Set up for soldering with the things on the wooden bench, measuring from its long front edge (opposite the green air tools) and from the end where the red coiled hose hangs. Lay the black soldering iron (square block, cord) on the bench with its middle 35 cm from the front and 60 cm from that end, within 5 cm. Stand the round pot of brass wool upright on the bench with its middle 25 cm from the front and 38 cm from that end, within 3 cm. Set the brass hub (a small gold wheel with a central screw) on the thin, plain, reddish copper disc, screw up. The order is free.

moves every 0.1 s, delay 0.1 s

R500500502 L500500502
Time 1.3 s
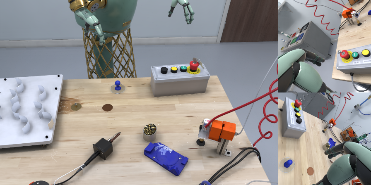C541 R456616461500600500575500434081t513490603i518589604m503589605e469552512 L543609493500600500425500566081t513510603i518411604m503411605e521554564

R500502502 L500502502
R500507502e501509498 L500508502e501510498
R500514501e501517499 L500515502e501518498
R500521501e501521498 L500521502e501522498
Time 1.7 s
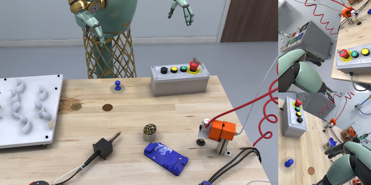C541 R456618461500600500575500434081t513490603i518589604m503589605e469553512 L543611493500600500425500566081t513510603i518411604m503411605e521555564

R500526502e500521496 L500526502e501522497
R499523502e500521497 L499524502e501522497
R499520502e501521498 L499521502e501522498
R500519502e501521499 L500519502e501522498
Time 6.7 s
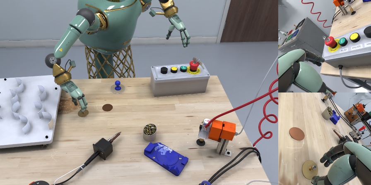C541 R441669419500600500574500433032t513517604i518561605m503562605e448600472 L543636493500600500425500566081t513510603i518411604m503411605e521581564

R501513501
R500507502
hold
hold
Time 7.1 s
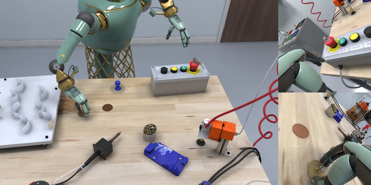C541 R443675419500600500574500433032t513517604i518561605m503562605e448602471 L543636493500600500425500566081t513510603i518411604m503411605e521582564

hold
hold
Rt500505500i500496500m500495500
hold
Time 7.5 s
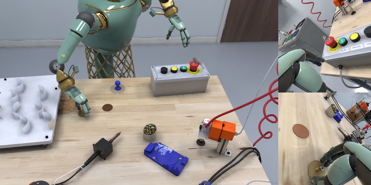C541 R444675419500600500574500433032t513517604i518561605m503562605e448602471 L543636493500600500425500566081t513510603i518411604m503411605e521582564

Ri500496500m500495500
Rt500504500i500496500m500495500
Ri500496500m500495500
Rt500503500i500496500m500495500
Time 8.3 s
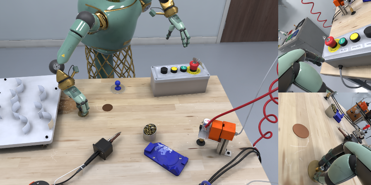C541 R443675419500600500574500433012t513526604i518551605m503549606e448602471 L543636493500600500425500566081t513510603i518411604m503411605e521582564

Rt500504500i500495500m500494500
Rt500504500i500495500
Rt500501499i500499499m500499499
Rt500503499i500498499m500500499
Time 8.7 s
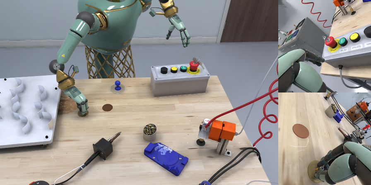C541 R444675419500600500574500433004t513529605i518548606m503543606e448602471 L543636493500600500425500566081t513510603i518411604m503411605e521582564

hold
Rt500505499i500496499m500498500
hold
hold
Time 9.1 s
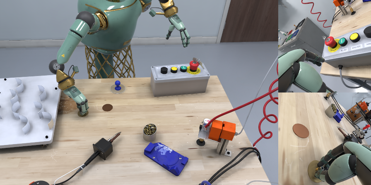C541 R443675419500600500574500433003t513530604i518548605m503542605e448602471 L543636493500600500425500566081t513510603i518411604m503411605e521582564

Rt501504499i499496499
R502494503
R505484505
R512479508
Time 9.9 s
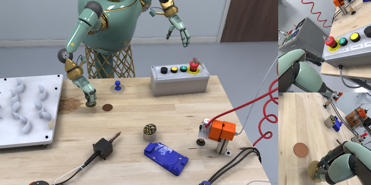C541 R454666424499600499574500433002t513530604i518548606m503541605e455594478 L543636493500600500425500566081t513510603i518411604m503411605e521582564

R520497512
R514498509
hold
Rt501505500
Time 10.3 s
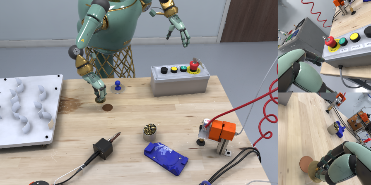C541 R461665428499600500574500433002t513530604i518547605m503541605e461592483 L543636493500600500425500566081t513510603i518411604m503411605e521582564

Rt501504500
Ri499496499
R503503501
R509507501
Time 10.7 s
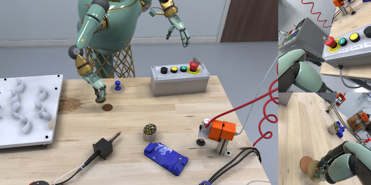C541 R461665428500600500574500433002t513530605i518547605m503541605e461592483 L543636493500600500425500566081t513510603i518411604m503411605e521582564

R511510500
R511511500
R508512501
R505511501
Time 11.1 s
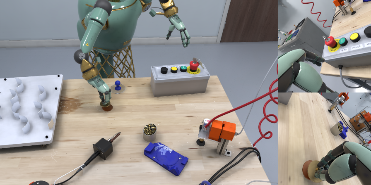C541 R466670427499600500574500433002t513530605i517548606m503541605e464594481 L543636493500600500425500566081t513510603i518411604m503411605e521582564

R502510502 L499500502
R501508502
R500506502
hold
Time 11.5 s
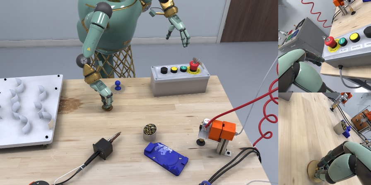C541 R467674427500600500574500433002t513530605i517548606m503541605e464596480 L543636493500600500425500566081t513510603i518411604m503411605e521582564

hold
Rt501503499i500497499
R500500501t500501500i500499500
Rt500499500i500501500m500501500
Rt500498500i500502500m500503500
Rt500497500i500504500m500504500
Rt500496500i500505500m500505500
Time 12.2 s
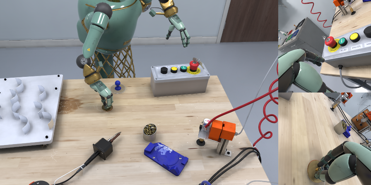C541 R467675427500600500574500433005t513528605i518549606m503542605e464597479 L543636493500600500425500566081t513510603i518411604m503411605e521582564

Rt500489499i500511499m500515500
Rt500490500i500511500
Ri500508500m500513501
Rt500497500m500507500
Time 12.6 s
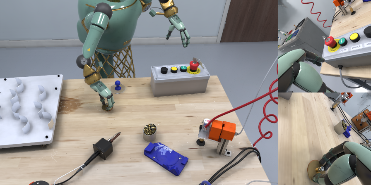C541 R467675427500600500574500433024t512520605i518558605m503555605e464597479 L543636493500600500425500566081t513510603i518411604m503411605e521582564

hold
hold
hold
hold
R501487500t500496500i500503500m500504500
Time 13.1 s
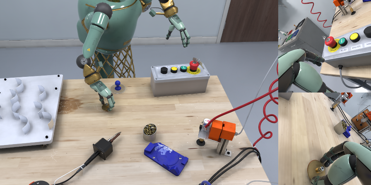C541 R467675427500600500574500433032t512517605i518562606m503562605e464597479 L543636493500600500425500566081t513510603i518411604m503411605e521582564

R504473498499499500500t500488500i500512500m500512500
R509467494495497502500t500480500i500519500m500520500
R515467489491496505500t500482500i500518500m500518500
R521475484487495507500i500511499
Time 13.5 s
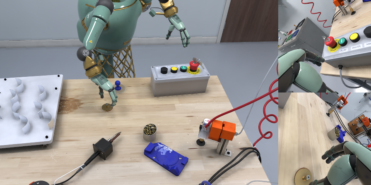C541 R470663424497600495576499435061t512503605i518577606m503576605e466593483 L543636493500600500425500566081t513510603i518411604m503411605e521582564

R525485481485493507500
R525493479484492507500
R524498480484493507500
R524500481485493507500
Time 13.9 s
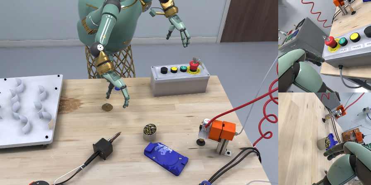C541 R481657414488595472583494445076t512495605i518584605m503584605e472594487 L543636493500600500425500566081t513510603i518411604m503411605e521582564

R523500481484493507500
R523500481484493507500
R523501481484493507500
R524501481484493507500
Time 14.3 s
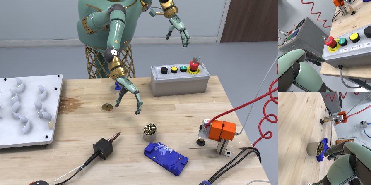C541 R490657405483586452589493454076t512495605i518584605m503584605e477600486 L543636493500600500425500566081t513510603i518411604m503411605e521581564

R523501480485493507500
R522502481487494506500
R520502482489495505500
R518503483491496504500
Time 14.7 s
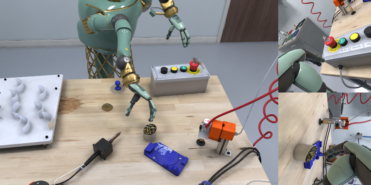C541 R501657395480572433593493465076t512495605i518584605m503584605e480609483 L543636493500600500425500566081t513510603i518411604m503411605e521581564

R515504485493497503500
R508502492
R501500500
hold
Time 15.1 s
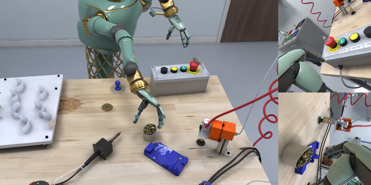C541 R508659388480564426595495470076t512495605i518584605m503584605e479619478 L543636492500600500425500566081t513510603i518411604m503411605e521581564

hold
hold
R502507506
R506514508
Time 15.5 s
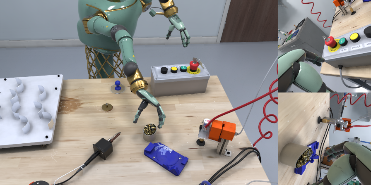C541 R508659388480564426595494470076t512495605i518584605m503584605e479619478 L543636493500600500425500566081t513510603i518411604m503411605e521581564

R506518508
R503519507
R499518506
R497517505
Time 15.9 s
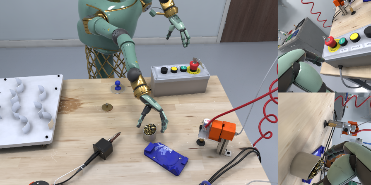C541 R511667389480564426595495470076t512495605i518584605m503584605e480623478 L543636493500600500425500566081t513510603i518411604m503411605e521581564

R498514504
R498511504
R497506505
hold
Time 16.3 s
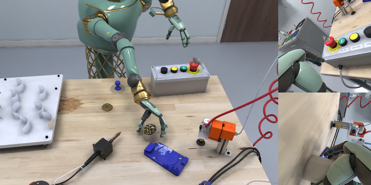C541 R511673389480564426595495470076t512495605i518584605m503584605e479627477 L543636493500600500425500566081t513510603i518411604m503411605e521581564

hold
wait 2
Rt500504500i500494500m500495500
R498499504499501500500
Rt500504500i500495500m500495500
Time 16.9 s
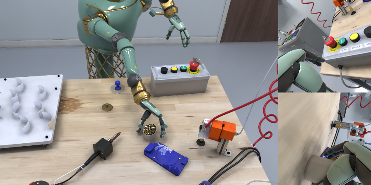C541 R511673389480564426595495470076t512495605i518584605m503584605e479627477 L543636493500600500425500566081t513510603i518411604m503411605e521581564

Rt500503500i500495500m500495500
R497500505t500504500i500494500m500495500
Rm500495500
Rt500503500i500495500m500495500
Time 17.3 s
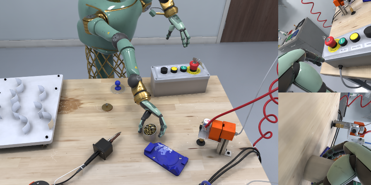C541 R511673389479564426595494469064t512500605i518576605m503577605e480627477 L543636493500600500425500566081t513510603i518411604m503411605e521581564

Rt500503500i500495500m500495500
Rt500503500i500495500m500495500
Rt500503500i500495500m500495500
Rt500504500i500495500m500495500
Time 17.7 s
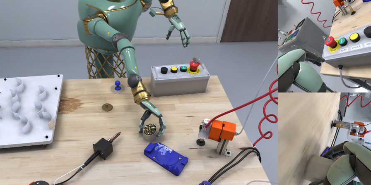C541 R511673389479564426595494469054t513504605i518569605m503571605e480627477 L543636493500600500425500566081t513510603i518411604m503411605e521581564

Ri501500500m500495500
Rt500504500i500501500m500495500
Rt500499500m500495500
Rt500505500i500496500m500499500
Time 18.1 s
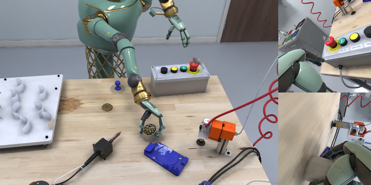C541 R511673389479564426595494469047t513507605i518567605m503565605e480627477 L543636493500600500425500566081t513510603i518411604m503411605e521581564

Rt501519498i500487498m500495498
Rt502532493i499480495m500491497
Rt503534492i499479495m500489497
Rt503535490i499477494m500487496
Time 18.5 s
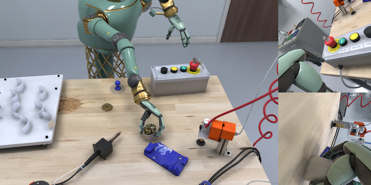C541 R511673389479564426595494469043t512509605i518564605m503564605e480627477 L543636493500600500425500566081t513510603i518411604m503411605e521581564

hold
Rm501487496
Re495499495
Re492496494
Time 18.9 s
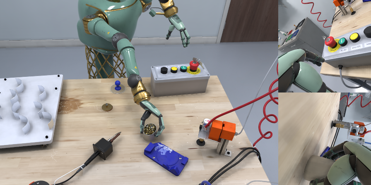C541 R511673389479564426595494469042t512510605i518565605m503563605e480627477 L543636493500600500425500566081t513510603i518411604m503411605e521581564

Re490496494
Re490497494
Re490498494
Re491499494
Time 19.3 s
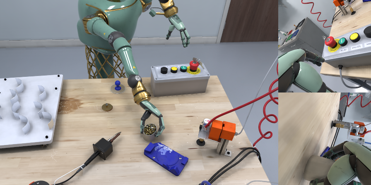C541 R511673389479564426595494469042t512510604i518565605m503563605e476624474 L543636493500600500425500566081t513510603i518411604m503411605e521581564

Re492500496
hold
R497499506e495499497
R496490508e489489495
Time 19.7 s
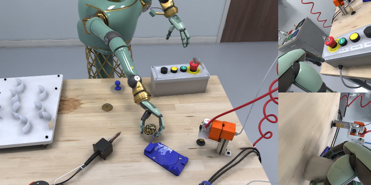C541 R511673389479564426595494469042t513510604i518565605m503563605e473623473 L543636493500600500425500566081t513510603i518411604m503411605e521581564

R495481513e484477496
R494479523500500500500e475471496
R494480532
R493486538500499500500
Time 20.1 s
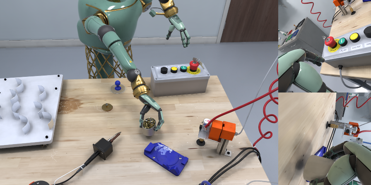C541 R510666393479564426595494468042t513510604i518565605m503563605e464614470 L543636492500600500425500566081t513510603i518411604m503411605e521581565

R492496541
R493502539
R494505534
R495507528
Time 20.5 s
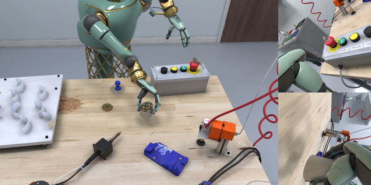C541 R508662410481564425595493470042t513510604i518565605m503563605e453604471 L543636493500600500425500566081t513510603i518411604m503411605e521581564

R495509523
R496508515
hold
hold
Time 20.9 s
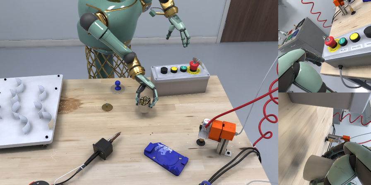C541 R506665419480564425595494470042t513510604i518565605m503563605e451603471 L543636493500600500425500566081t513510603i518411604m503411605e521582564

R499500502500500500500
hold
hold
hold
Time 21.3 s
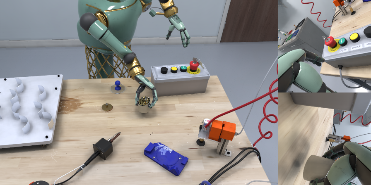C541 R506666419480564426595494469042t513510604i518565605m503563605e451603471 L543636493500600500425500566081t513510603i518411604m503411605e521582564

hold
R499499502
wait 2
R499505502
R498510503500499499500
R499511502
R500511501500500500500
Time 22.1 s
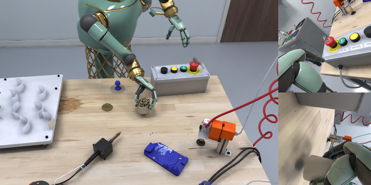C541 R506668419481564426595493470042t513510604i518565605m503563605e450605470 L543636493500600500425500566081t513510603i518411604m503411605e521582564

R500509501
R500506502
R499503502
R499501502
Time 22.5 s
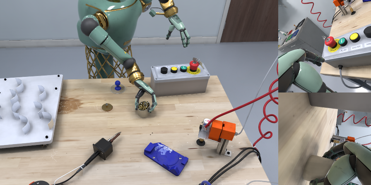C541 R506673419481564426595493470042t513510604i518565605m503563605e451608469 L543636493500600500425500566081t513510603i518411604m503411605e521582564

hold
hold
Rt502526494i499482496m500490497
Rt501509499i500494499m500496499
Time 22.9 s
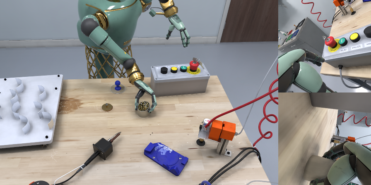C541 R506673419481564426595493470042t512510604i518565605m503563605e451608469 L543636493500600500425500566081t513510603i518411604m503411605e521582564

Rt500499500i500501500m500501500
Rt500498500i500502500m500502500
Rt500498500i500503500m500503500
Rt500497500i500504500m500504500
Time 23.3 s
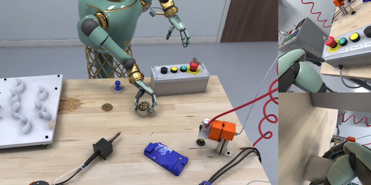C541 R506673419481564426595493470047t512507604i518567605m503565605e451608469 L543636493500600500425500566081t513510603i518411604m503411605e521582564

Rt501491500i500512500m500512500
Rt501488500i500515500m500516500
Rt501491500i500511500
hold
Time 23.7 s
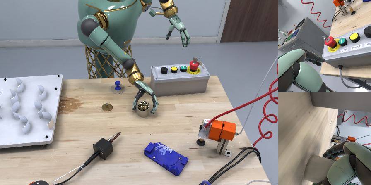C541 R506673419481564426595493470070t512497604i518580605m503579606e451608469 L543636493500600500425500566081t513510603i518411604m503411605e521582564

hold
Rt500501500
Rt500501500
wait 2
R498486503t500496500i500504500m501504500
R497472504
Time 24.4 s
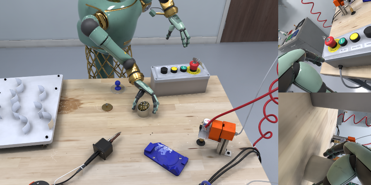C541 R506673419481564426595493470074t513496604i518583605m503583605e451608469 L543636493500600500425500566081t513510603i518411604m503411605e521582564

R497461504
R498453502499501500500m500501500
R498449500498503501500
R499448500498504502500
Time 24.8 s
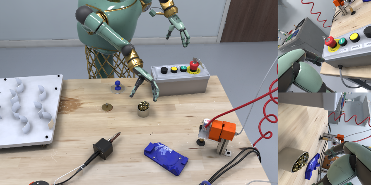C541 R505657420481564425595493470081t513492604i518587605m504586605e447598474 L543636493500600500425500566081t513510603i518411604m503411605e521582564

R499447500499504502500
R498447499498504502500
R494449494498504501500
R488454486498504501500e496497503
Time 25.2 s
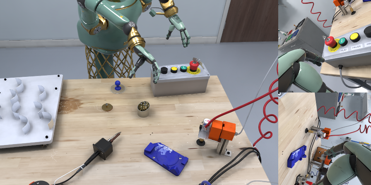C541 R503630418474561425593495464081t513492604i518587605m504587605e448586485 L543636493500600500425500566081t513510603i518411604m503411605e521582564

R480467475498504502500
R472482465498504503500
R469492460498504502500
R468498460497504502500
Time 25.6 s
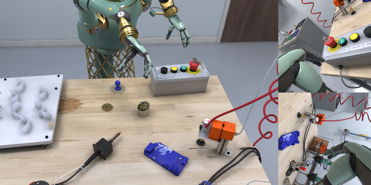C541 R494618405468559426591497459081t513492604i518587605m504587605e444587483 L543636493500600500425500566081t513510603i518411604m503411605e521582564

R469501460497504502500
R469503461497504503500
R470514464497504503500
R474527468498504502500
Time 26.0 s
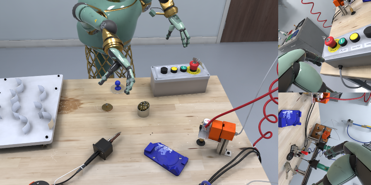C541 R480619386462556426588498453081t513492604i518587605m504587605e444595475 L543636493500600500425500566081t513510603i518411604m503411605e521581564

R482539479498504502500
R490548490497504502500
R495551497498504502500e508518492
R497550500499503502500
